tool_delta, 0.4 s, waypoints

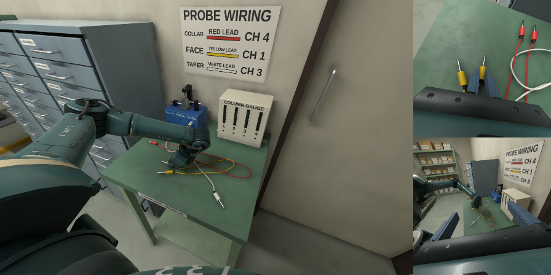R 344 140 186, -79 12 60, 59 -15 80, 110. L -143 477 444, -60 77 22, 35 0 94, 13. Base. Head 30 38. Camera 1313, 0 62 79, 100 0 0

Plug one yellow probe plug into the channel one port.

R500500500 L507501492500500500487 B500500500
